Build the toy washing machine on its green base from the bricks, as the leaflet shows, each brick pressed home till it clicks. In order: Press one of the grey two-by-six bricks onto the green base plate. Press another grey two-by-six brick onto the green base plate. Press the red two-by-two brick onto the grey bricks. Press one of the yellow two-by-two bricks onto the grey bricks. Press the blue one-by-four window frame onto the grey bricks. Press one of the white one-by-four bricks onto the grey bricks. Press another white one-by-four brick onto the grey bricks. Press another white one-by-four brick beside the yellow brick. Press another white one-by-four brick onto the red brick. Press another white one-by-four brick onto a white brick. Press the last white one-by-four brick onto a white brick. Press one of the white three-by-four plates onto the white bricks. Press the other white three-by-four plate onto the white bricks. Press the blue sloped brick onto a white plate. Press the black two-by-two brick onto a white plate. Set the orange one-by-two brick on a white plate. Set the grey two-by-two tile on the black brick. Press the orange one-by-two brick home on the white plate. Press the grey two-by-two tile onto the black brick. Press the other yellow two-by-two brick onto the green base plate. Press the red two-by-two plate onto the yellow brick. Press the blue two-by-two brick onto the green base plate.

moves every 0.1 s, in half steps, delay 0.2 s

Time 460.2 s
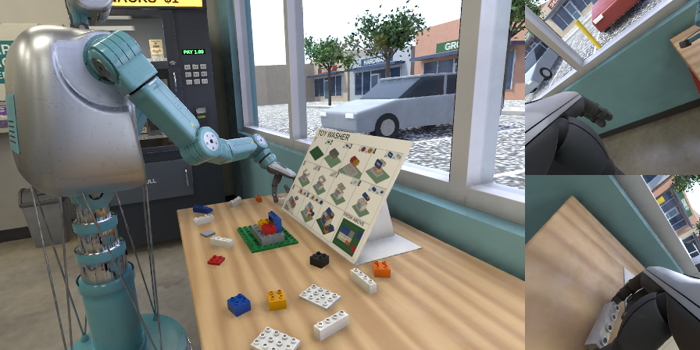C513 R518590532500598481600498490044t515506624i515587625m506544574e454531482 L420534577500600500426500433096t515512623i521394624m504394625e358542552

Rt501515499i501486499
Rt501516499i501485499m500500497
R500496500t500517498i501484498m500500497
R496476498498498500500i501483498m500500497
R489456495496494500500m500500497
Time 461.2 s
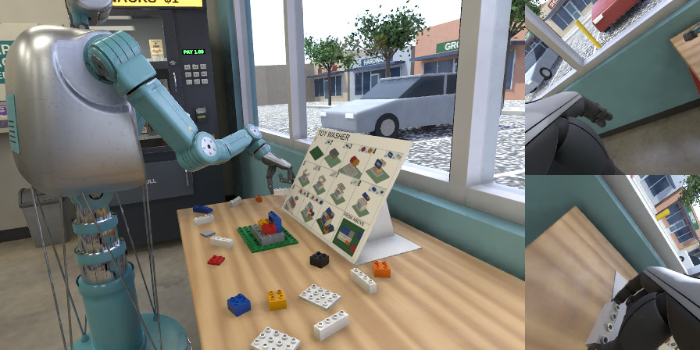C513 R510579527502597477600500508038t515511624i515584625m506544567e452536466 L420534577500600500426500433096t515512623i521394624m504394625e358542552

R435502423502446502500e485490351
R437502423506446501500
R437504425506448503500t502516499m500501499
R442516436506454503500
R452530451504464504500
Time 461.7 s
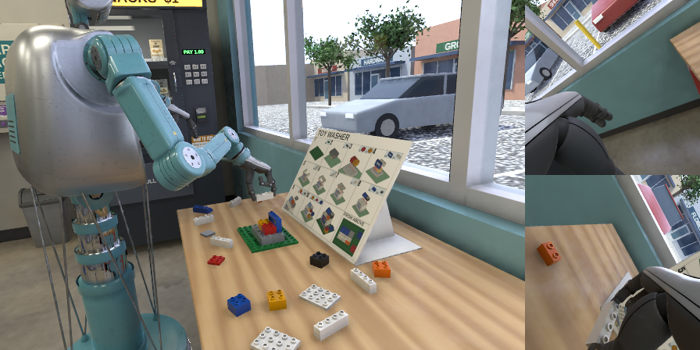C513 R495579509512597481586499551038t515511624i516584625m506544564e448535435 L420534577500600500426500433096t515512623i521394624m504394625e358542552

R469540471502476502500
R482544486500488502500
R493538493
R498526498
R500514500500500500500
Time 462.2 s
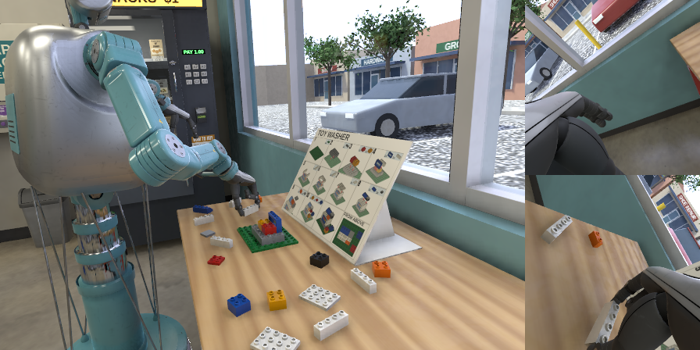C513 R484588498515598488568499573038t516511625i516584625m506545563e445526416 L420534577500600500426500433096t515512623i521394624m504394625e358542552

R500504500
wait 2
Rt500508500i500492500
Rt500501500i500499500
Rt500499500i500501500
Rt500498500i500502500
Rt500498500i500502500
Rt500497500i500502500
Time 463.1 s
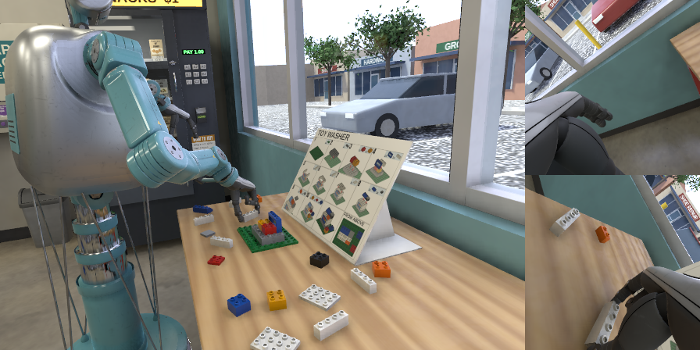C513 R484590498515598488568499573042t515508625i515587625m506545563e444527416 L420534577500600500426500433096t515512623i521394624m504394625e358542552

Rt500492500i500507500m500499504
Rm500498507
Rm500499509
hold
Rm500501504
Rm500500502
Rm500500502
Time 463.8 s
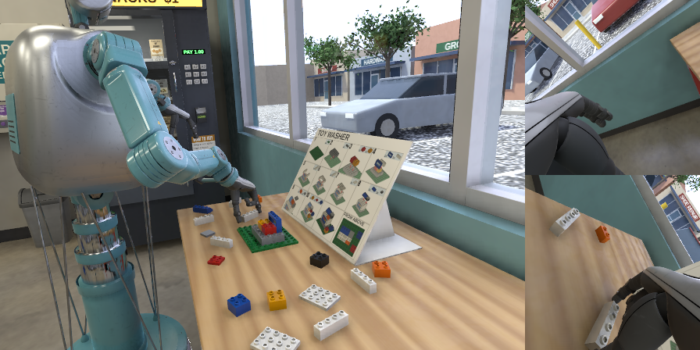C513 R484590498515598488568499573052t515501625i515593625m506543572e444527416 L420534577500600500426500433096t515512623i521394624m504394625e358542552

R500498500
R500486500
R500462500
R502456500507498509500
R506474499519498526500
R506492499521500528500
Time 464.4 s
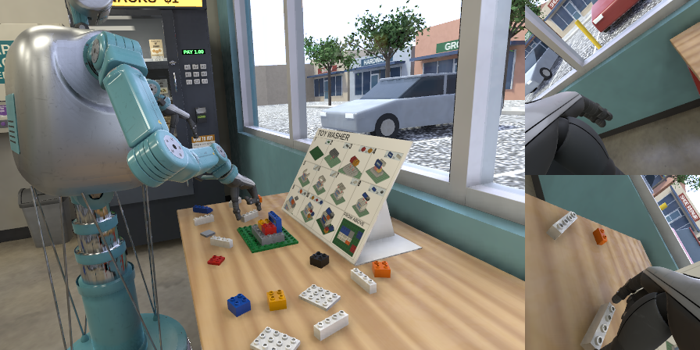C513 R484585498514598489568498573053t515501625i515593625m506543574e446524414 L420534577500600500426500433096t515512623i521394624m504394625e358542552

R504498500
R500498500504500504500
hold
hold
R502514500
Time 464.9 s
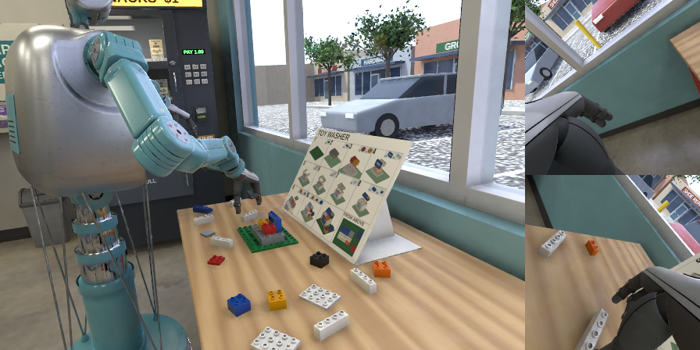C513 R484583498500600500568500573053t515501625i515593625m506543574e449520411 L420534577500600500426500433096t515512623i521394624m504394625e358542552

R500526500
R500530500
R500528500
R500516500
R498504500500500502500
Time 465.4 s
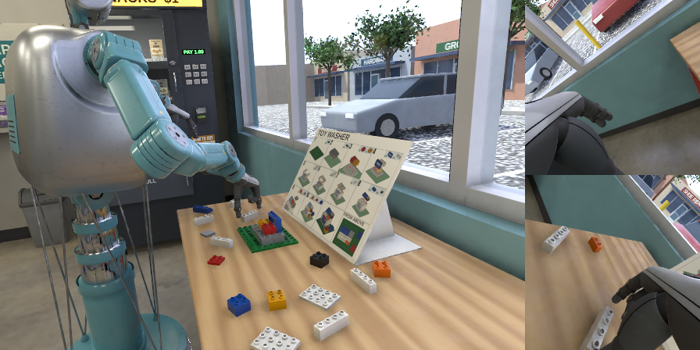C513 R484588498500600500568500573053t515501625i515593625m506543574e448522412 L420534577500600500426500433096t515512623i521394624m504394625e358542552

hold
hold
Rt500501500i500497500
Rt500507500i500492500
Rt500511500i500488500
Rt500510500i500488500
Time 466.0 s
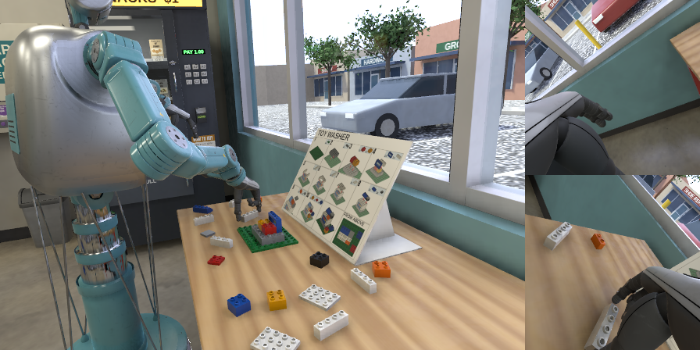C513 R484589498499600500568500573050t515502625i515590625m506543574e448522412 L420534577500600500426500433096t515512623i521394624m504394625e358542552

Rt500509500i500495500
Rt500503500i500495500
Rt501516499i501483498m500500497
Rt502527496i503471495
R500496500t502531495i503469494m500500497
R498472496t502533494i503468493m500500497
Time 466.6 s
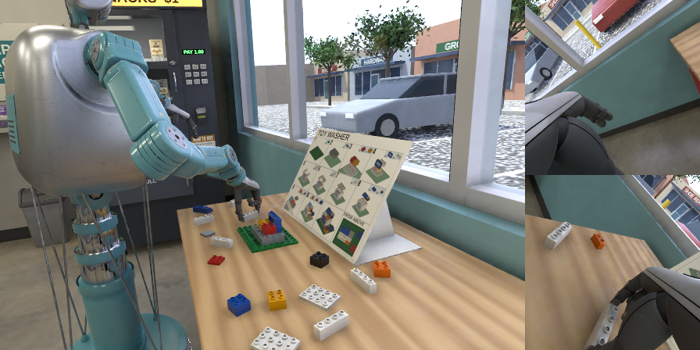C513 R484589498499600500568500573039t515509625i515583625m506543574e448522412 L420534577500600500426500433096t515512623i521394624m504394625e358542552

R491448489m500500497
R468442467m500500497
R445452444i503468493m500500497e487438437
R434464431e476428432
R433472427m500500497e466426435
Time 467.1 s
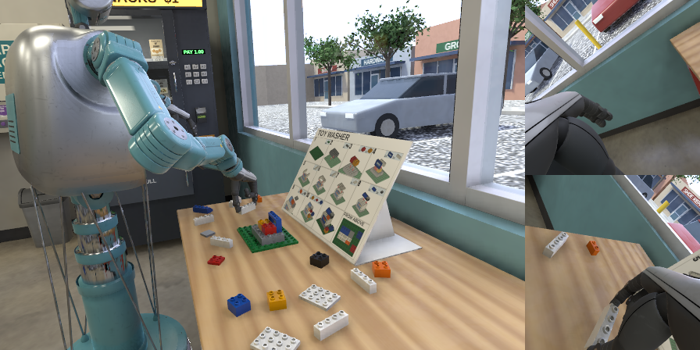C513 R480579493500600500568500573038t515510625i515582625m506544568e447513403 L420534577500600500426500433096t515512623i521394624m504394625e358542552

R447472422e459420438
R465472421500496500500m500500497e445422442
R487478437500486500500e472424463
R507486455498474500500e504430479
R525492469498464500500m500501499e509454491
